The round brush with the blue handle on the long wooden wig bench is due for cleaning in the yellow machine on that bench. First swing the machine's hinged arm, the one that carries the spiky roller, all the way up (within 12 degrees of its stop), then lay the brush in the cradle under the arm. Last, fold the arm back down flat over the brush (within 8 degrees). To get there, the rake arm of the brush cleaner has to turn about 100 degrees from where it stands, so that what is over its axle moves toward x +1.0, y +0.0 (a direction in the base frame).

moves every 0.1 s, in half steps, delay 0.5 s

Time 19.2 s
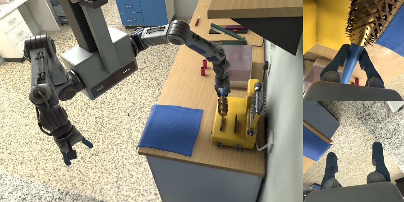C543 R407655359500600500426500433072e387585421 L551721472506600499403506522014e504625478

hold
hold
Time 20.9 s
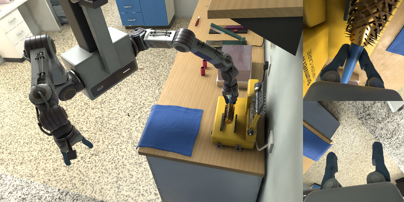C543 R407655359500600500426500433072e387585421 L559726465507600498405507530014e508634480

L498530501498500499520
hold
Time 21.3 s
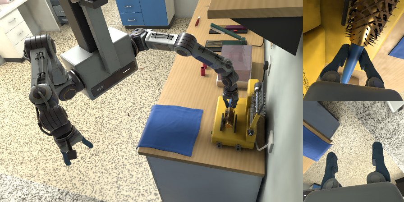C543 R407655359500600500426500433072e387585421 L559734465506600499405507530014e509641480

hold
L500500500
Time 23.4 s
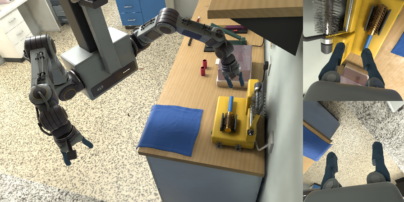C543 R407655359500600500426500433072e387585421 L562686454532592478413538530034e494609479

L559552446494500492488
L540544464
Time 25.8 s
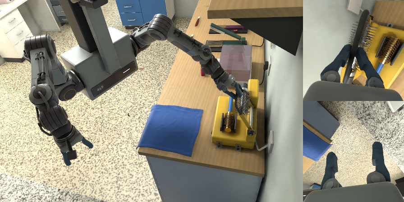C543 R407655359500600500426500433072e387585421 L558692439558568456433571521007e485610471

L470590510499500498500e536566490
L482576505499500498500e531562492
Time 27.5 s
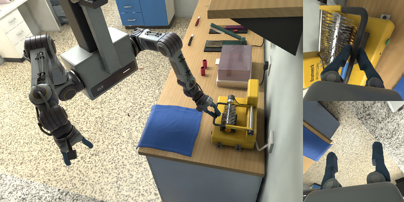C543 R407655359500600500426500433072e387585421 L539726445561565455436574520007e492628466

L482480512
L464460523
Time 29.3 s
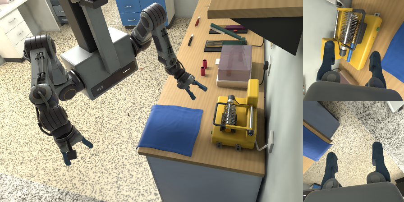C543 R407655359500600500426500433072e387585421 L520699459561565455436574520072e480600477

hold
hold
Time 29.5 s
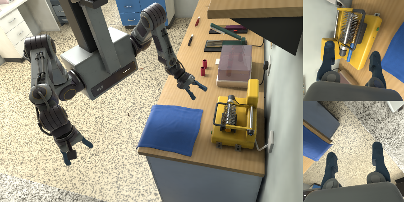C543 R407655359500600500426500433072e387585421 L520699459561565455436574520072e480600477

hold
hold
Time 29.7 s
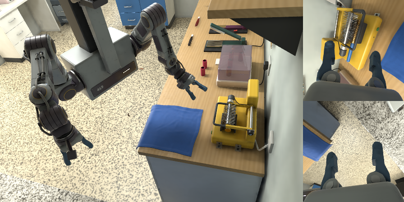C543 R407655359500600500426500433072e387585421 L520699459561565455436574520072e480600477

hold
hold
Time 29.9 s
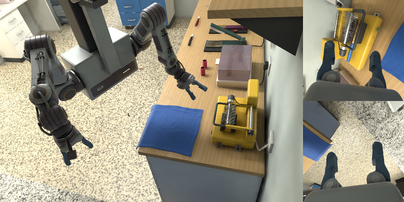C543 R407655359500600500426500433072e387585421 L520699459561565455436574520072e480600477

done
